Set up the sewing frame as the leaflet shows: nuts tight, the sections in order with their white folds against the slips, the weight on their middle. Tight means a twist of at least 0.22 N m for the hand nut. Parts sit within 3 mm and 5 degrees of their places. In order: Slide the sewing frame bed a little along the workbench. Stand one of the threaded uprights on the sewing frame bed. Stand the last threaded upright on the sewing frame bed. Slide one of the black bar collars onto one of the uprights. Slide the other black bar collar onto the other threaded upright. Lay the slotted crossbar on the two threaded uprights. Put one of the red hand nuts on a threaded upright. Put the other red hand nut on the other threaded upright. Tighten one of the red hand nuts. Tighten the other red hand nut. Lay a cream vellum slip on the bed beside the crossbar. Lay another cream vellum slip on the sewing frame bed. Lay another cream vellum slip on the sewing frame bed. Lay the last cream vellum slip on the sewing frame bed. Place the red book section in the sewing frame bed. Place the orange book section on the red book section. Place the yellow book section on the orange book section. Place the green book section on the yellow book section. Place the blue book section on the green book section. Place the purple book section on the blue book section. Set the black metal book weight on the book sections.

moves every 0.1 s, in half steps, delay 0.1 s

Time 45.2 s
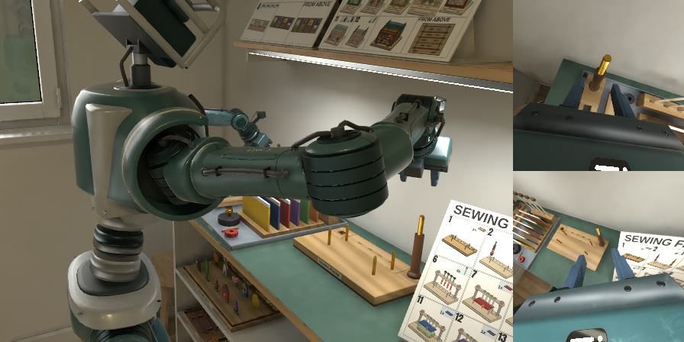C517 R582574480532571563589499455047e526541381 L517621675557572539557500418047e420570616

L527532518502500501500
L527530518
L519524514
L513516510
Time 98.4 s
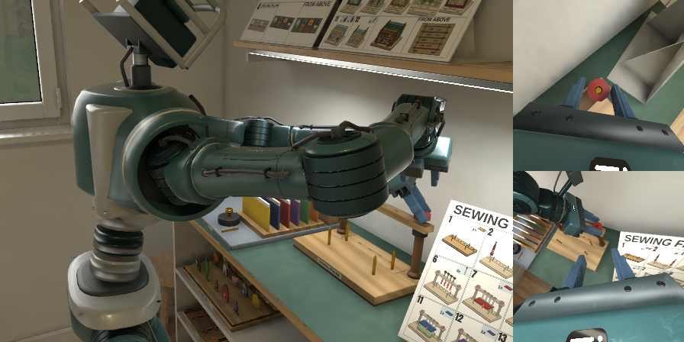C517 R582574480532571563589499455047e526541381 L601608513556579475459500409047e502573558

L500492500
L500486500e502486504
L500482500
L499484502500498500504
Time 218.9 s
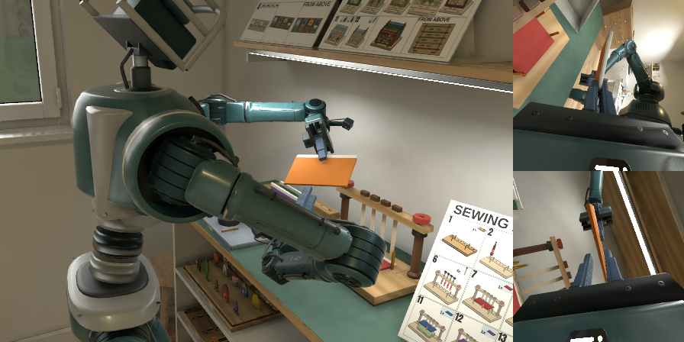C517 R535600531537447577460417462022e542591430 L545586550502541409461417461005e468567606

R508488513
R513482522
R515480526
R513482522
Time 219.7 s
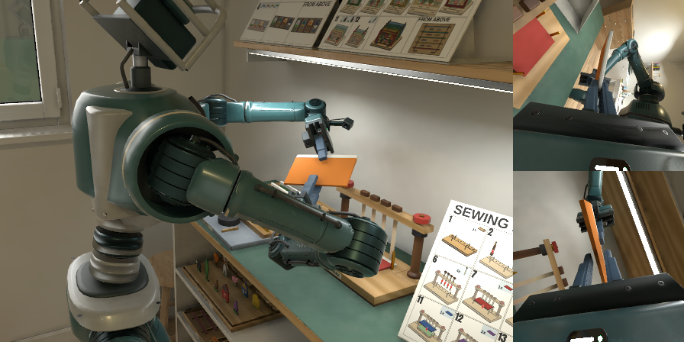C517 R539595538537448577460416462022e543589433 L545586550502541409461417461005e468567606

R500500500500500500478
hold
hold
hold
L500500500
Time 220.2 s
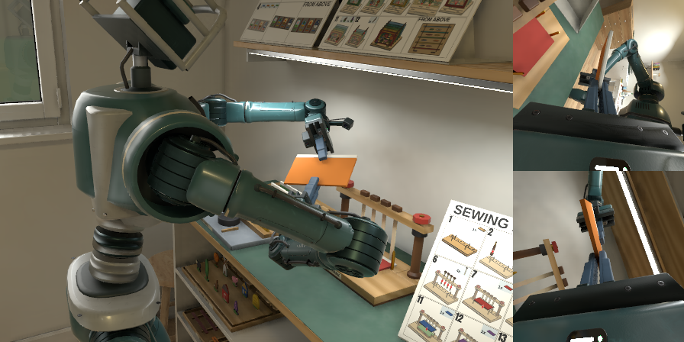C517 R539595538537448577460416462006e543589433 L544586550502541409461417461005e468567606

hold
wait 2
L500500500503500500514
R500500500500500500500
L500500500500500500500
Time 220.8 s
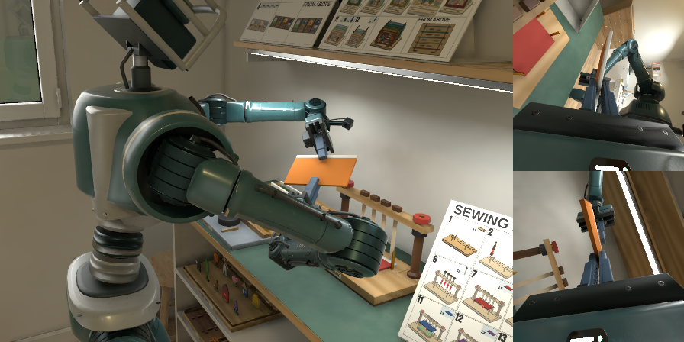C517 R539595538537448577461416462005e543589433 L545586550502542409460417461015e468567606

hold
R498502496502500501500 L499498504
R497506488500504503500 L499494514
R500510480499510512500 L493492532502502497500
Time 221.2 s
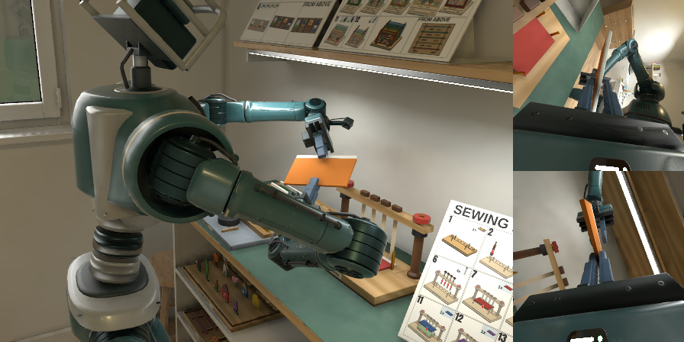C517 R538595537537448577461416462005e543589433 L544586551502542409460417461019e468567606

R510508477500520523500 L483496552508504493500
R518512476498528529500e488524496 L468510566517508488500
R524518478495530534500e489522502 L453528572524512481500
R529526484491530536500e489522504 L441544568528516476500
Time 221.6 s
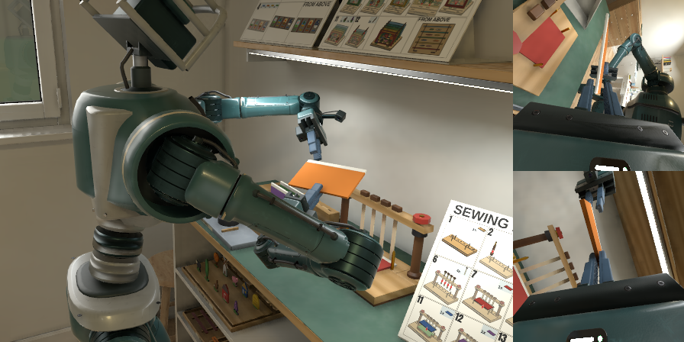C517 R541598532558458570471409469005e541593431 L539587563502550413453424456019e464565608

R534536488487528538500e490522507 L437554563532518474500
R535542494482524537500e492516507 L437558557534518475500
R537548498478522536500e494510511 L437558553532516474500
R538554503475520536500e498504513 L436560555532518474500
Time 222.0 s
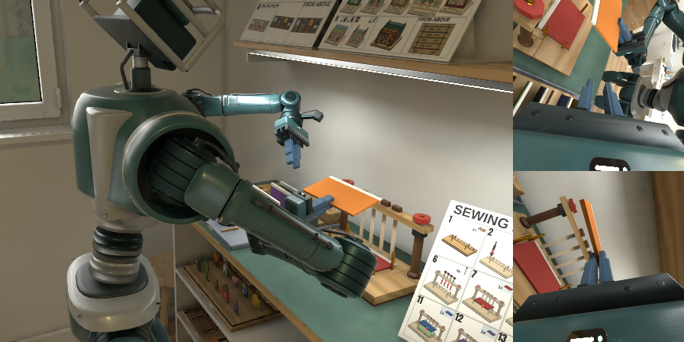C517 R549606530579485559493401485005e539598432 L525598576503569427434447447019e451565614

R535558507471516536500e501500516 L438558556532518474500
R534558508469512534500e504496515 L439558557535518474500
R531554508472508531500e505492516 L438558556535518474500
R524544508478506526500 L441552551531516476500
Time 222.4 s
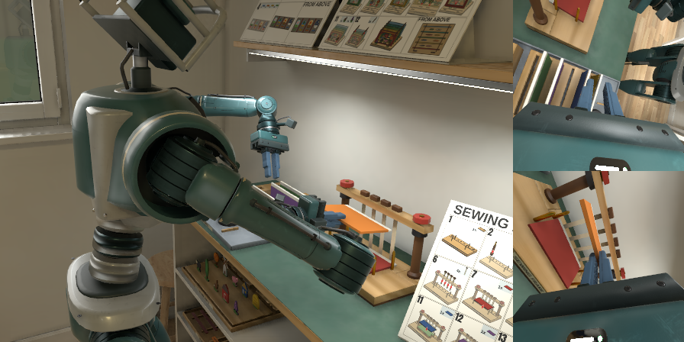C517 R556619531585519549518402506005e539598435 L512611588510584446419475447019e433564617

R515530506484504518500 L447548547527514478500
R508516503492502511500 L458538539523512482500
L471524526516508489500
R503500500500500500500 L485512514508504493500
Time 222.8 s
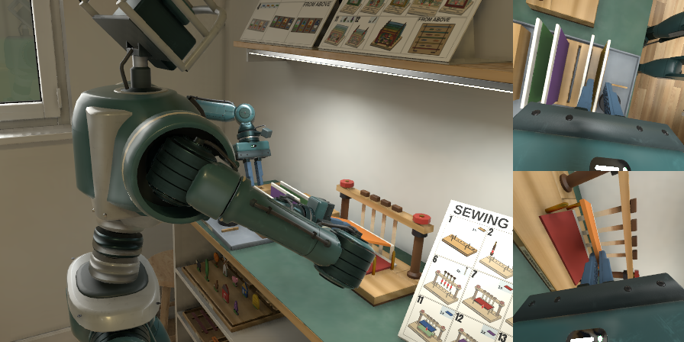C517 R559625533583534544530406516005e539597438 L501621598518591462412498453019e417563617

L495504504502502497500
hold
L500500500
hold
R502504501 L501504498
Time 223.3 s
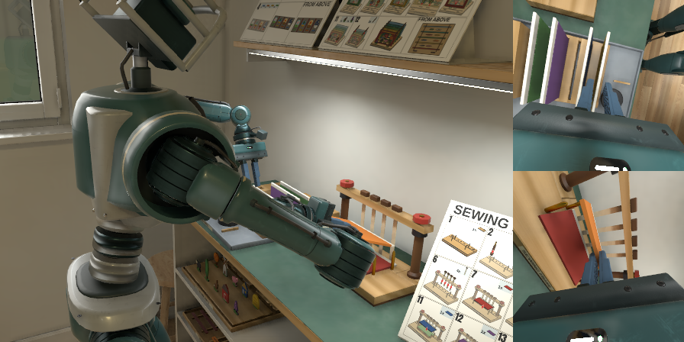C517 R560625533583534544530406516005e539597438 L500622599520591463411501454019e414563617

R504514501 L502514494499500502500
R508528503 L502528487
R512538507500500497500 L505540484499498502500
R511540508 L508540483
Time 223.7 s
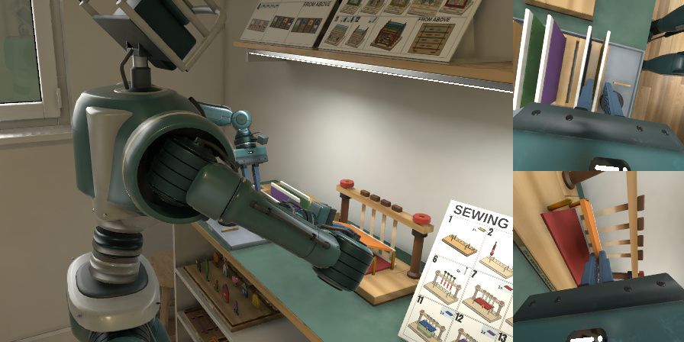C517 R561629533583534544530406516005e539598438 L500626597519591463411500454019e415564617

R508534506 L508530486
R508526503 L504518491500500500481
R506520502
R504514501500500503517
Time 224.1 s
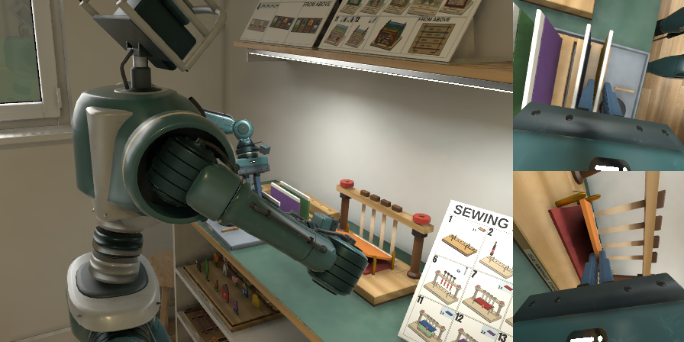C517 R563636534583533544529406516005e537601439 L501632594519591463411499454012e418566617

R500510500497500508500
R500510497491500516500e509486502
R498512499486500525500
R492512494487500528500
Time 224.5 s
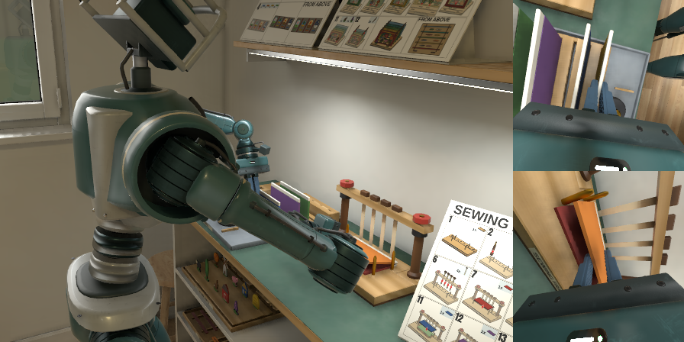C517 R563639534580542542537409520022e537600439 L501632594519591463411499454005e418566617

R480508490489500522500
R475506486492500514500
R475502486
R482500491 L500494500
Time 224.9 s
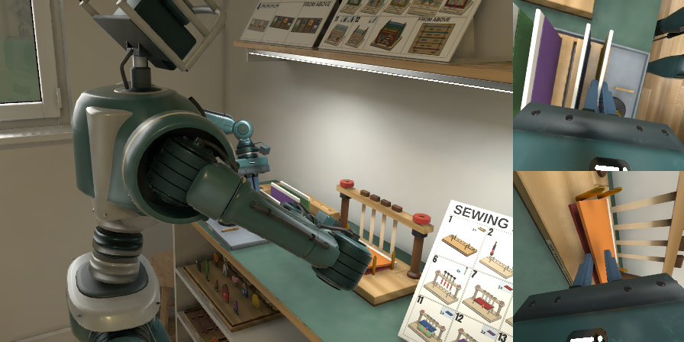C517 R559640532573556539549417527022e538598439 L501632594519591463411499454005e418566617

R491500496 L500482500
L500472500
L500464500
L500464500
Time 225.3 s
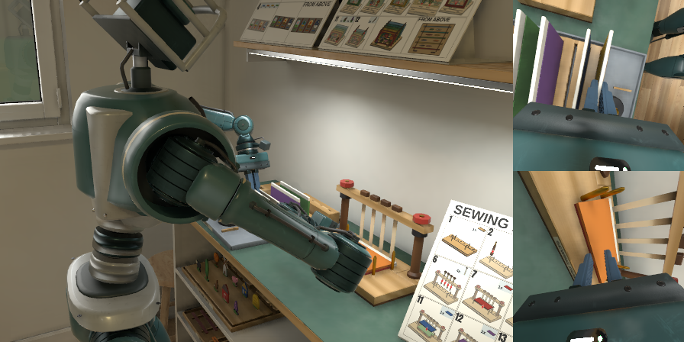C517 R557640531573556539549417527022e538599438 L501628594519591463411499454005e417565617

L500470500
L500480500
L500490500
hold
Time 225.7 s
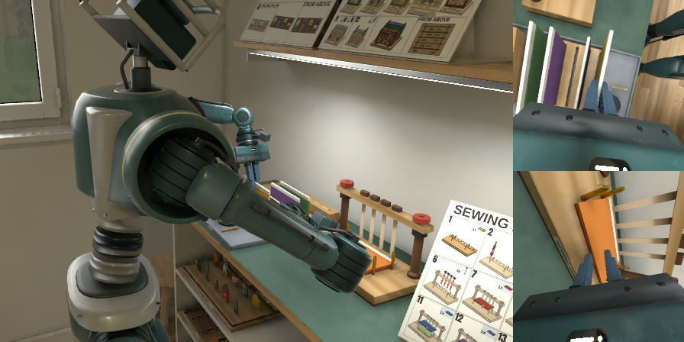C517 R557640531573556539549417527022e538599438 L501622594519591463411499454005e416564617

hold
R497492500504496495500 L501486498
R493482502508492489500 L505470496499500502500
R486468502517488478500 L515450484492496507500
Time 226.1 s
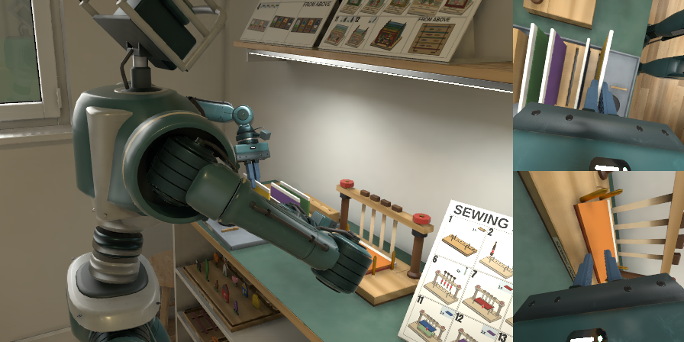C517 R557639531574553541547415526022e538599438 L501620594519591462411499454005e416563617

R480456503521484468500e501498476 L528436469485492514500
R475448504525478464500 L545432451477488520500
R472444504529476462500 L558438436469484524500e584498501
R470444503530478460500 L564450428464482528500e592500494
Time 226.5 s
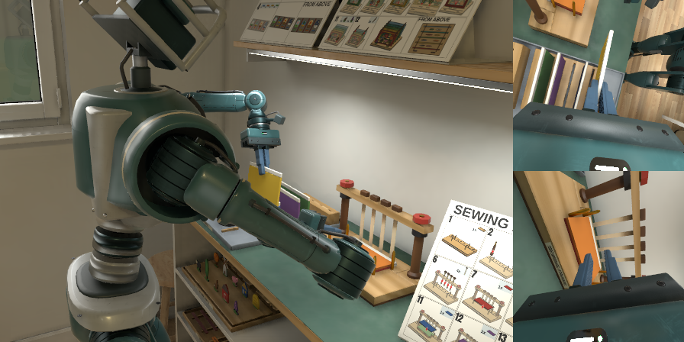C517 R552629532576527559522404515022e538599432 L509607586511587451416482449005e425563618

R469442502530478460500 L568456426463480529500e594504488
R467442500527476460500 L570462427463480529500
R466442499529476459500 L573460427463478529500
R466442499530476460500e503492490 L571462429463480529500
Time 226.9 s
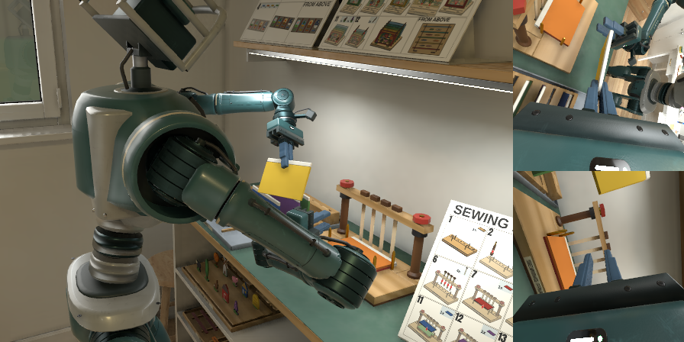C517 R545616532567491573492400495022e537599426 L524597570502571430432450447005e446564616

R464444498529476459500e507488498 L570462427463480529500
R465444496527478460500e507488500 L568464433465480526500
R468450496525480466500e506490505 L560466440469482524500
R475464496519484474500 L544474455477488518500
